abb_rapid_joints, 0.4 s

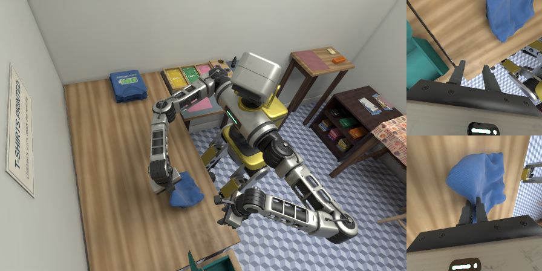R joints 80 -7 -80 62 -90 101 156, 416 86 104, -26 -1 -97, -96 -5 26, 9. L joints 98 94 -87 137 -81 83 -6, 304 296 174, 16 -20 -97, -77 -64 0, 40. Torso joints 381. Base. Camera 626 462 1028, -40 -48 -78, -86 48 15
T_ROB_R: MoveAbsJ [79.7,-6.7,-79.9,61.7,-90.5,101.3,155.8], vmax, fine, tool0;
T_ROB_R: g_MoveTo 9.2;
T_ROB_L: MoveAbsJ [97.8,93.7,-87.2,137.0,-80.8,82.8,-6.4], vmax, fine, tool0;
T_ROB_L: g_MoveTo 40.4;
Set_torso [380.7];
Set_base [0.0,0.0,0.0];

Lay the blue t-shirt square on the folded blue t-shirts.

T_ROB_R: MoveAbsJ [85.4,-3.6,-82.9,71.6,-83.9,100.0,161.3], vmax, fine, tool0;
T_ROB_R: g_MoveTo 5.3;
T_ROB_L: MoveAbsJ [97.8,93.6,-87.2,137.0,-80.8,82.8,-6.3], vmax, fine, tool0;
